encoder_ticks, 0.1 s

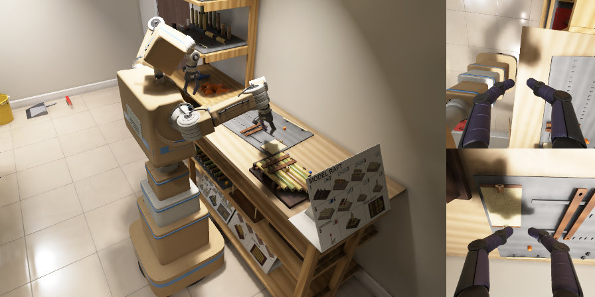R joints 106 10 -113 72 -65 4 58, 546 -152 98, 31 3 -95, -9 100 0, 25, tips 0 -21 146, 0 21 147. L joints 139 38 -122 127 -73 30 1, 310 291 189, -4 7 -100, 99 16 -3, 20, tips 0 19 146, 0 -18 146. Torso joints 457. Base. Camera -390 -1187 1010, 42 68 -60, 85 -53 1
3252,2162,761,2864,1314,2093,2712,25,0,-21,146,0,21,147,3632,2482,658,3496,1222,2388,2063,20,0,19,146,0,-18,146,457,0,0,2048

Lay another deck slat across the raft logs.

3252,2160,761,2864,1313,2092,2713,25,0,-21,146,0,20,147,3632,2485,657,3496,1221,2387,2061,20,0,19,146,0,-18,146,457,0,10,2048
